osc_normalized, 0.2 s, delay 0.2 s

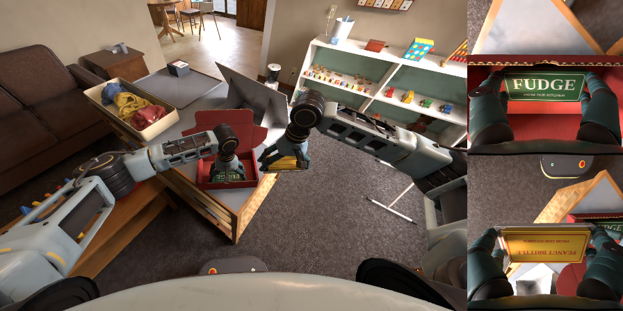R 419 -188 975, 0 0 -100, 0 100 0, 112, tips 19 -76 125, 19 75 125, -19 75 126, -19 -76 125. L 452 5 855, 0 0 -100, 0 100 0, 112, tips 18 68 130, 19 -69 129, -19 -70 129, -19 67 130. Base. Head -3 53. Camera 129 -5 1416, 60 -3 -80, -5 -100 0

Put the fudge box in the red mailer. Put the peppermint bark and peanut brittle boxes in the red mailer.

[0.000, 0.000, 0.000, 0.000, 0.000, 0.000, -1.00, 0.000, 0.000, 0.000, 0.000, 0.000, 0.000, 0.000, 0.000, 0.000, 0.000, 0.000, 0.000, 0.002, 0.000, -0.023, 0.000, 0.000, 0.000, -0.90, 0.000, 0.000, 0.000, 0.000, 0.000, 0.000, 0.000, 0.000, 0.000, 0.000, 0.000, 0.000, 0.000, 0.000, 0.000, 0.000, 0.000]
